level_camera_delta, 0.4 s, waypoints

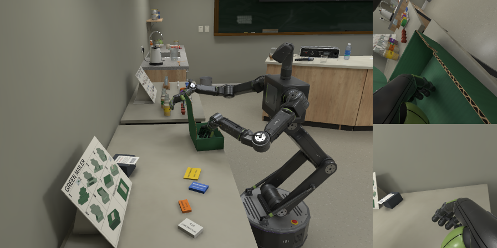R -63 643 1899, 4 52 -85, -99 -6 -9, 60, tips 15 10 124, 21 84 125, 4 84 125, -13 85 122, -27 87 109. L 111 793 1652, -32 95 0, 8 2 -100, 90, tips 15 6 124, 21 -100 125, 4 -98 125, -13 -99 122, -27 -97 106. Base. Camera 1610, 0 38 93, 100 1 0

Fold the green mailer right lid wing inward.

R476498491495507493500t500500500i500500500r500500500l500500499 L501512499501501499485t506493502i501502500m500500500r500500500l500499499 B500500500
